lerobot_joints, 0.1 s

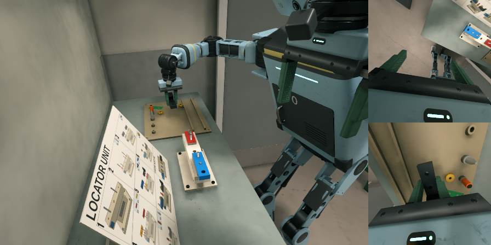R joints 107 78 -87 104 -92 87 -58, 442 -465 935, 0 0 -100, 99 -11 0, 32. L joints 149 51 -89 97 118 -115 52, 432 291 1240, 0 0 -100, 0 -100 0, 110. Torso joints 434. Base. Camera 721 501 1407, -28 -81 -51, -93 36 -5
{"right_j1.pos": 107.4, "right_j2.pos": 78.1, "right_j3.pos": -87.2, "right_j4.pos": 103.9, "right_j5.pos": -92.0, "right_j6.pos": 87.3, "right_j7.pos": -57.7, "right_grip.pos": 29, "left_j1.pos": 149.2, "left_j2.pos": 50.8, "left_j3.pos": -88.6, "left_j4.pos": 96.6, "left_j5.pos": 117.9, "left_j6.pos": -115.2, "left_j7.pos": 52.5, "left_grip.pos": 100, "t1.pos": 433.6, "forward.pos": 0.0, "left.pos": 0.0, "turn_left.pos": 0.0}

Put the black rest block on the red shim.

{"right_j1.pos": 109.8, "right_j2.pos": 73.7, "right_j3.pos": -86.1, "right_j4.pos": 108.0, "right_j5.pos": -90.9, "right_j6.pos": 90.9, "right_j7.pos": -48.6, "right_grip.pos": 0, "left_j1.pos": 149.1, "left_j2.pos": 51.0, "left_j3.pos": -88.7, "left_j4.pos": 96.8, "left_j5.pos": 117.8, "left_j6.pos": -115.1, "left_j7.pos": 52.4, "left_grip.pos": 100, "t1.pos": 433.8, "forward.pos": -0.3, "left.pos": -0.2, "turn_left.pos": 0.0}
